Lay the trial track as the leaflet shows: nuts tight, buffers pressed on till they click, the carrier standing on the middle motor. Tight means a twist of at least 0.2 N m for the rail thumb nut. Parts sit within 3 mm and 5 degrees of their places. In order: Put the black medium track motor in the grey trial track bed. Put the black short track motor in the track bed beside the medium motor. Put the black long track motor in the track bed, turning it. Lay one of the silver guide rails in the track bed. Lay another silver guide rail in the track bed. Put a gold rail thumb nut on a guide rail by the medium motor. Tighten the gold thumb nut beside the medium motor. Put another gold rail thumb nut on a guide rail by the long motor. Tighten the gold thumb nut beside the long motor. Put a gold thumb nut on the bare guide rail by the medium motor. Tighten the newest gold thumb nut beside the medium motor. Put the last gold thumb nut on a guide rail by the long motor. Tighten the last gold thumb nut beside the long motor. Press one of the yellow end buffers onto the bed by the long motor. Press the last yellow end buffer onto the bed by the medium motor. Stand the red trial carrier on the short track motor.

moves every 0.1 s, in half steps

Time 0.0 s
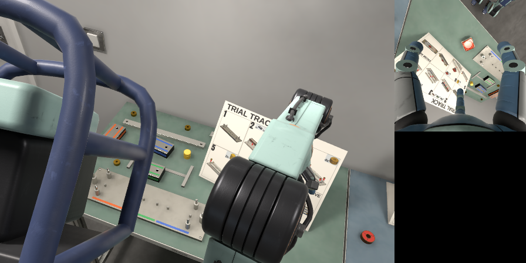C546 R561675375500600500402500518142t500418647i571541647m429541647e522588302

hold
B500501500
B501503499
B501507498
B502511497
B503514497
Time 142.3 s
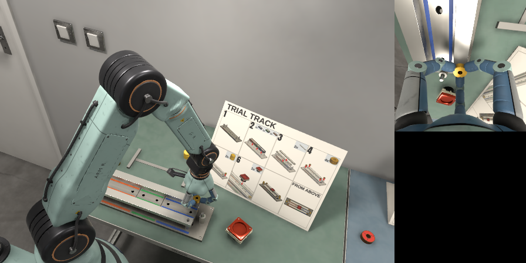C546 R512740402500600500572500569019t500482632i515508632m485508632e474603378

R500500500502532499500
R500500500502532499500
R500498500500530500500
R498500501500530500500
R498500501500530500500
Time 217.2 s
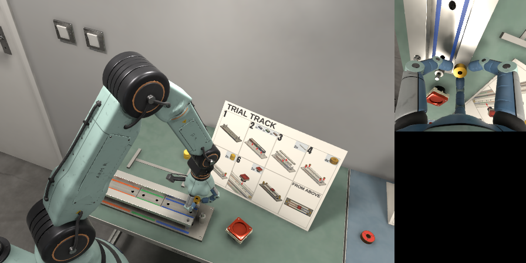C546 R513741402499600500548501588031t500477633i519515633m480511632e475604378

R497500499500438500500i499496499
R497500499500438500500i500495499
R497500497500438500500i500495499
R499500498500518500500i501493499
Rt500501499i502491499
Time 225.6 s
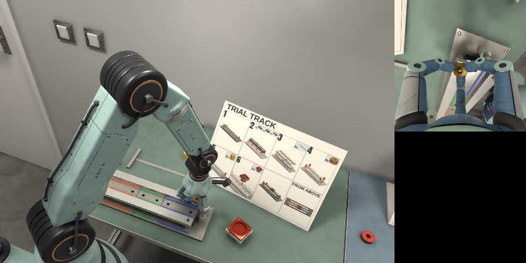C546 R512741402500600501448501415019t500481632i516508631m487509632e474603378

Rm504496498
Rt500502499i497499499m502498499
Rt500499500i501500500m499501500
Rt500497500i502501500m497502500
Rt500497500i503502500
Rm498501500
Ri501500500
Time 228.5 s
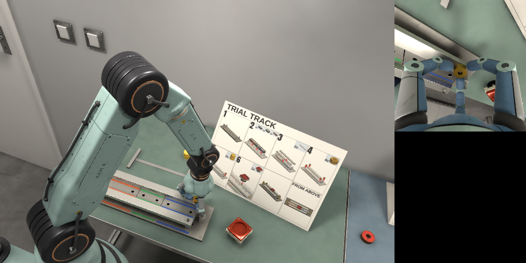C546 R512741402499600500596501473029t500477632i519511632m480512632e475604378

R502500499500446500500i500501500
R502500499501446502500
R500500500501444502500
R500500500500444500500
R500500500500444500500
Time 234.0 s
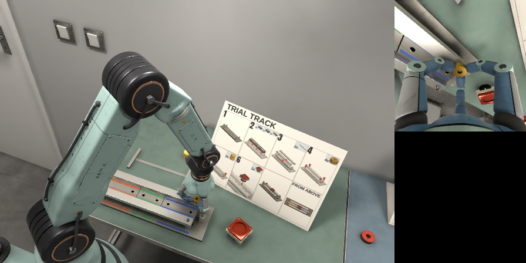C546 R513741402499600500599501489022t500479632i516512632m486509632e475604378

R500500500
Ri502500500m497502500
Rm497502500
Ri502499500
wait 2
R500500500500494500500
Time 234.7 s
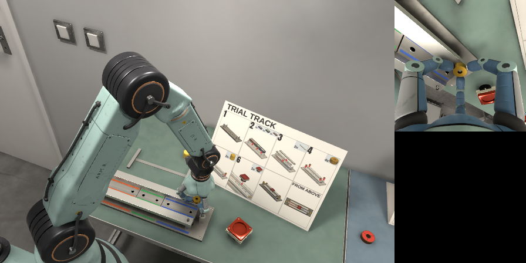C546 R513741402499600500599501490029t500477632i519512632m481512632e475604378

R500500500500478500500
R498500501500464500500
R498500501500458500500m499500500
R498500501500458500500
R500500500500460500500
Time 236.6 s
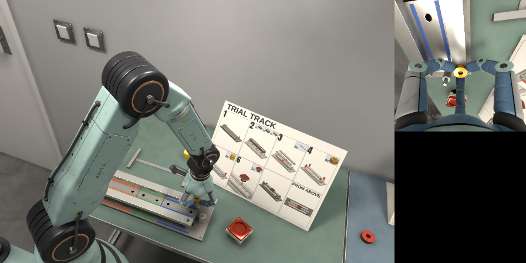C546 R512741402499600500583501556023t500482632i517510632m483510632e475604378

Rt500503500i496497500m504498500
Rt500498500i500499500m500499500
Rt500501499i497498498m503498498
Rt500503497i494496495m506496495
Rt500506496i491495494m509495494
R499500498t500505497i492495495
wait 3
R500498500
hold
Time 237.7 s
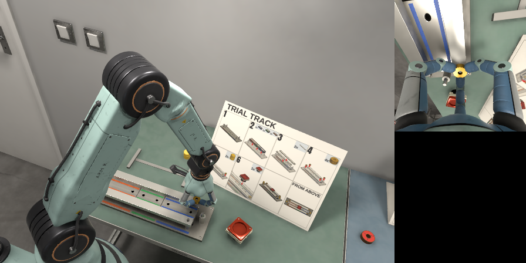C546 R512741402499600500583501556019t500483631i515509632m485509631e475604378

hold
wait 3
R500500500500504500500
R500500500500512500500
R500498500500518500500
R500498500500522500500
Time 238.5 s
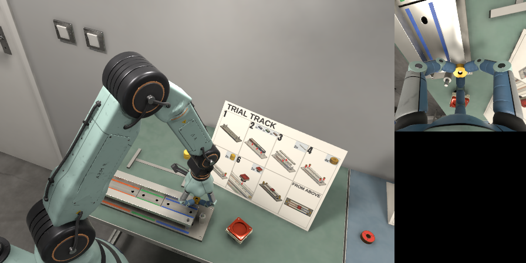C546 R512741402499600500588501548019t500483631i516508632m486509631e475604378

R500500500500522500500
R500500500500522500500
R500498500500522500500
R500498500500522500500i491498495m505494496
R498500501500522500500
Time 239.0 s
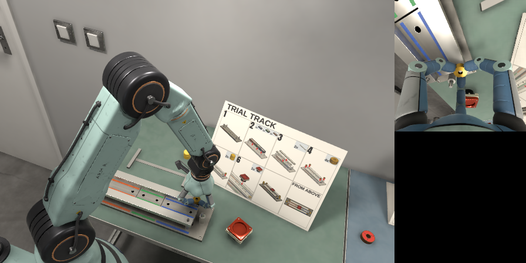C546 R512741402498600500596502529019t500482632i517506632m487510631e475604378

R500500500500522500500
R500500500500522500500i490500495
R500500500499522498500
R500500500499520498500
R502500499500514500500i489501495m504493496
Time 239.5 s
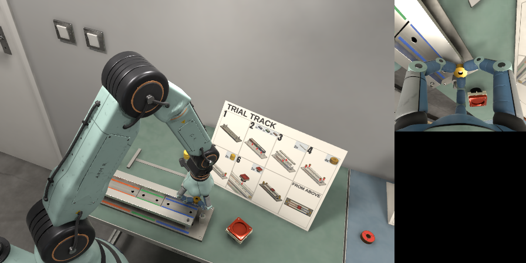C546 R512741402499600500599501511019t500482631i517506632m487510631e475604378

R500500500501510502500
R499500498500508500500
R499500498500508500500i489502495m504491496
R499500498500508500500
R500500500500508500500
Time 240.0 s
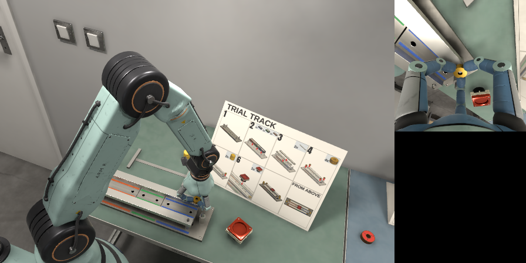C546 R512741402499600501600501504019t500483631i516506632m486510631e475604378

R500500500500508500500
R499500498500508500500i489504495
R499500498500508500500
R500500500500508500500
R500500500500508500500
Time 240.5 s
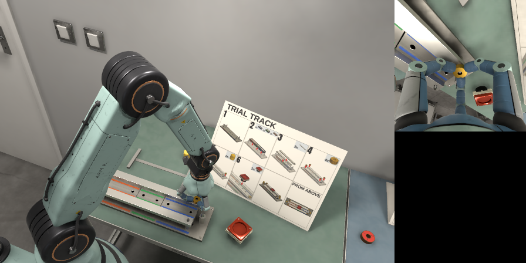C546 R512741402499600501600501497019t500483631i514509631m485510632e475604378

R498500501500508500500
R498500501500508500500i493498496m504490495
R500500500500508500500
R500500500500508500500
R500500500500508500500
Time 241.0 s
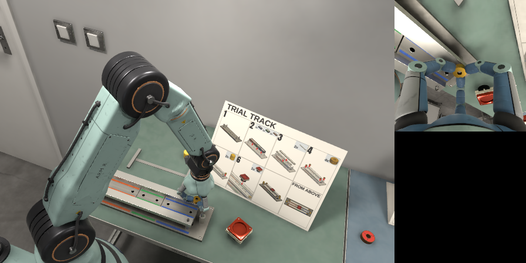C546 R512741402499600501600501490019t500482631i513511631m485509632e475604378

R498500501501508502500
R500500500500498500500i494497496
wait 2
Ri495496497m505492495
hold
Rt500503498i497497498m503495497
Rt500501500i499500500m501499500
Rt500498500i501501500m498501500
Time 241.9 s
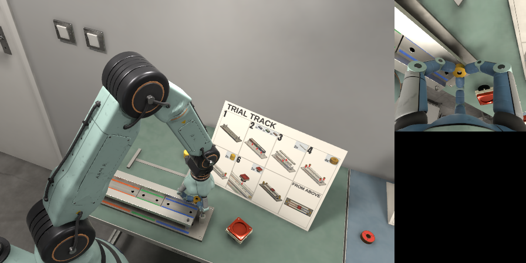C546 R513741402499600501600501491019t500481632i513511631m485509632e475604378

Rt500496500i503502500m496502500
Rm497501500
Rt500498500
Ri503500500m499501500
Ri503500501m499501501
Rt500500501
Ri502500501
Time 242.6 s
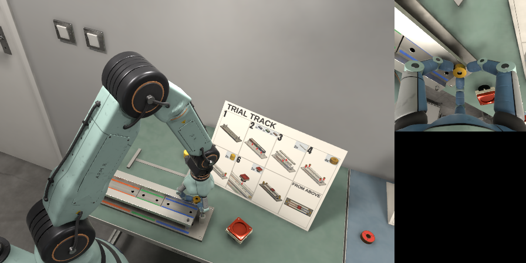C546 R512741402499600501600501491028t500478633i519512632m481511632e475604378

hold
Rm499501500
hold
hold
R500498500
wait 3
R500500500500490500500
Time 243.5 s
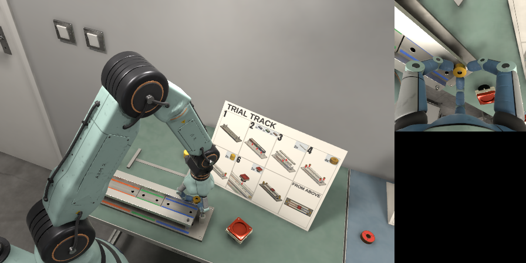C546 R512741402499600501600501491029t500478633i519512632m480511632e475603378

R500500500500466500500
R501500497500448500500
R501500497500440500500
R500500500500438500500
R501500502500438500500
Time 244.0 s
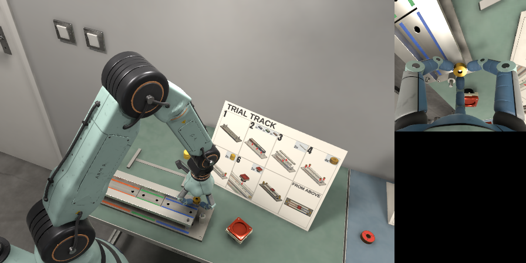C546 R513741402499600500593501536029t500478633i519512632m480511632e475603378

R501500502500450500500
R500500500500472500500
hold
hold
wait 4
Rt500505500i496497500m504498500
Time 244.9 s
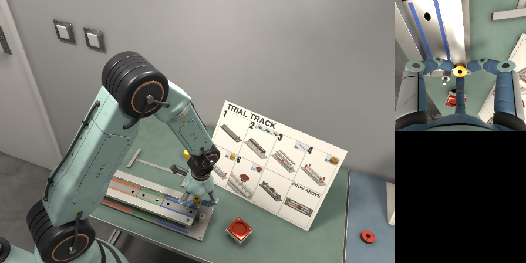C546 R513741402499600500583501556029t500478633i519512632m480511632e475604378

hold
Rt500505500m504498500
Rt500499500i496497500m504498500
Ri501500500m504498500
Rt500501499i498499499m501499499
Rt500508496i491495494m508495494
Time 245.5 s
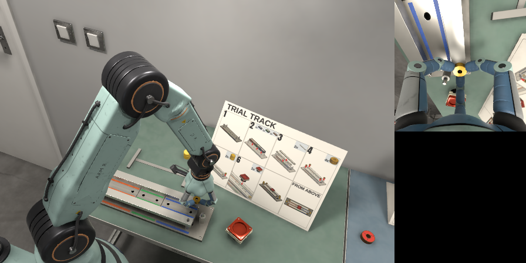C546 R513741402499600500583501556019t500481633i515509632m486508632e475603378

Rt500512493i486492490m513492490
Rm512493491
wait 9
R500500500500502500500
R500500500500510500500
R500500500500518500500
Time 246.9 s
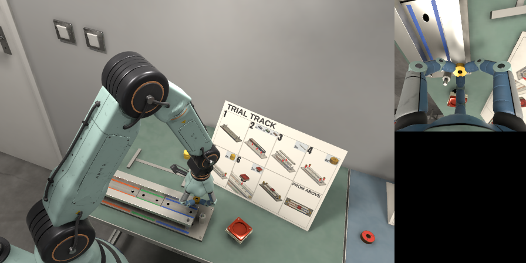C546 R513741402499600500585500552018t500482632i515509632m487509632e475604378

R500500500500522500500i486492490m512492491
R500500500500522500500t500512492i484491488m514490489
R500500500500522500500t500513491i481491486m514489487
R501500502500520500500t500514491i480491485m514488487
R501500502500516500500
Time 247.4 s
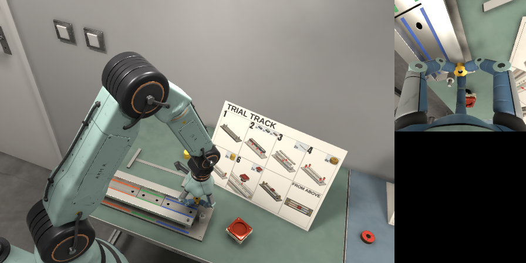C546 R513741402499600501594501535018t500482632i516508632m488510631e475604378

R500500500500510500500m514487487
R500500500500508500500
R500500500499508498500
R500500500499510498500i479492485m513486487
R500500500500510500500
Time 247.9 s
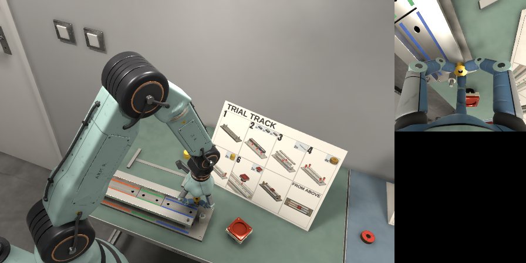C546 R513741402499600500596501528018t500482633i517507633m489510632e475603378

R501500502500508500500
R500500500500508500500t500514490i478493484m512486487
R500500500500498500500
hold
hold
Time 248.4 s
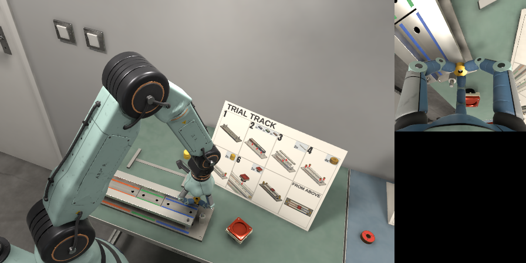C546 R513741402499600500596501528018t500482633i517507633m488510632e475604378

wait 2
Rt500509495i486495492m508492493
Rt500502499i497499499m502498499
Rt500498500i501501500m499501500
Rt500496500i503502500m497502500
Rt500495500i503502500m496502500
hold
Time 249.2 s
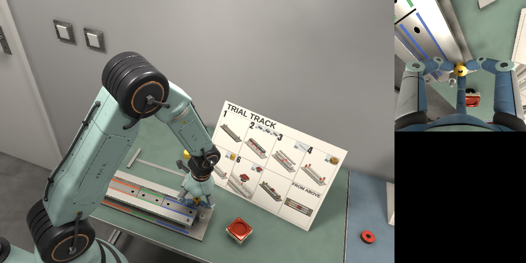C546 R513741402499600500596501527026t500478633i520509633m485512632e475603378

Rt500499500i501501500m496501500
Ri500501500
Ri499501500m497500501
Ri499501500m498499501
hold
Ri500501500
Rm499500500
hold
R500500500500494500500
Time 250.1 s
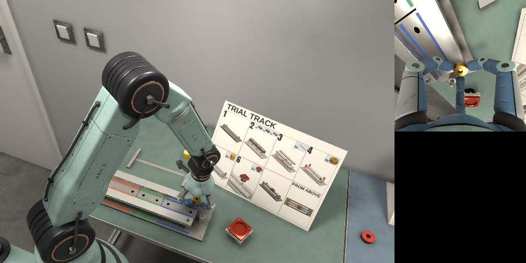C546 R513741402499600500596501528029t500477633i520511633m481511633e475603378

R500500500500480500500
R500500500500468500500
R501500502500462500500
R499500503500460500500
R498500501500462500500
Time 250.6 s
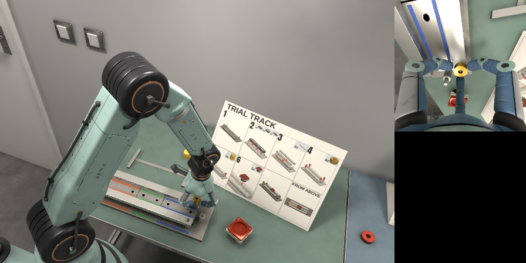C546 R512741402499600500583501556030t500477633i520511633m480511633e475604378

R500500500500462500500
R500502500500462500500
R500502500500462500500
R500500500500462500500
R500500500500462500500
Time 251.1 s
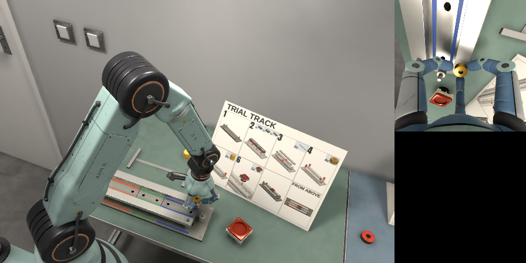C546 R513741402499600500557501582029t500477633i519511633m480511633e475604378

R500500500500462500500
R498500501500468500500
R498500501500482500500
hold
hold
Rt500504500i497498500m503498500
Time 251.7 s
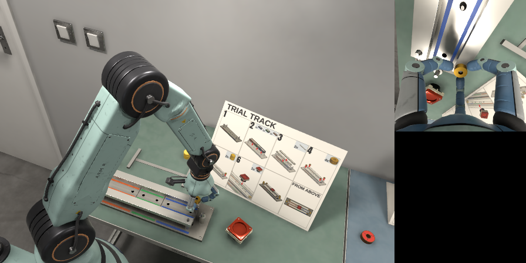C546 R512741402499600499541501591029t500477633i519511633m480511633e475604378

Rt500505500i496497500m504497500
Rt500505500i495497500m504497500
Rt500504500i495497500m500500499
Rt500499500i499500500m502500499
Rt500503497i494497496m508496495
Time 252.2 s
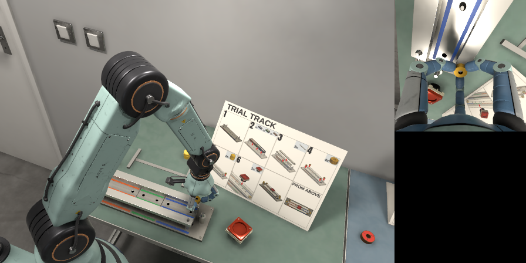C546 R512741402499600500541501591023t500482633i516509633m481510633e475604378

Rt500508494i488493491m515492491
Rm513493492
Rm510495494
Ri488493491m511495493
hold
Ri488492491
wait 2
R501500497500504500500
R501498497500508500500
R499498498500508500500i487491490m511494492
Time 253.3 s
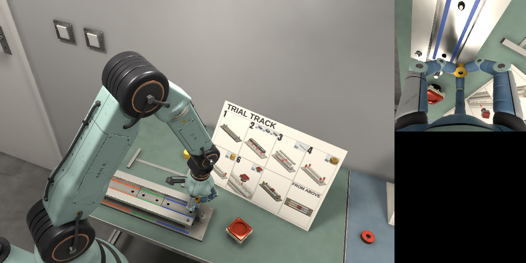C546 R512741402499600499544501590018t500483632i515509632m485508632e475604378

R499498498500508500500t500509494i485491488m513493491
R499498498500510500500t500510493i484490487m514491489
R500498500500510500500t500511493i483490486m515491489
R500498500500510500500
R499498498500510500500i482490486m514490489
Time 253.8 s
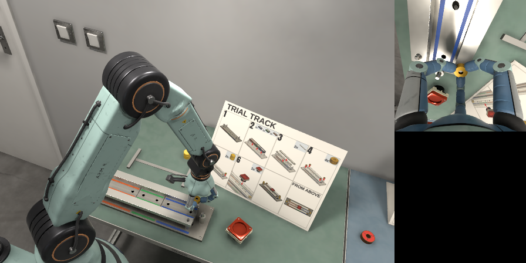C546 R512741402499600499551501586018t500483632i516508632m486509632e475604378

R499498498500508500500
R500498500500510500500
R500498500500510500500
R498500501500510500500
R498500501500508500500
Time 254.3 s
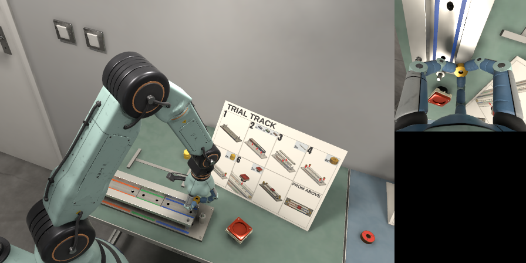C546 R512741402499600499558501581018t500483632i517507632m487509632e475604378

R500500500500506500500i481492485m512489489
hold
R500500500500504500500
hold
R500500500499504498500i480493486m511488490
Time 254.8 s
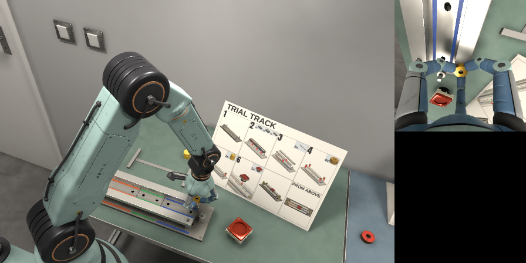C546 R513741402498600499560502580018t500483632i517507632m487510632e475604378

R500500500499506498500
hold
R500500500500504500500
R500500500500506500500
Rm510487489
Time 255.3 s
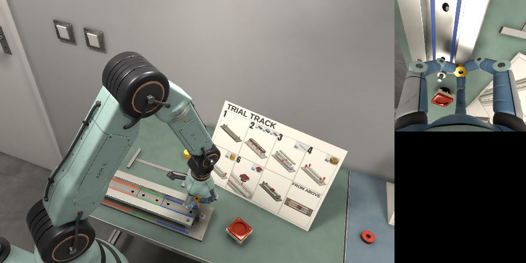C546 R512741402499600499563501578018t500483632i517507633m487509632e475604378

R500500500500504500500
R500500500500500500500
hold
Ri479494485m510487490
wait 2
Rt501510493i481495487m509489491
Rt500504498i492498496m504495497
Rt500499500i501500500m499500500
Rt500497500i502501500m498501500
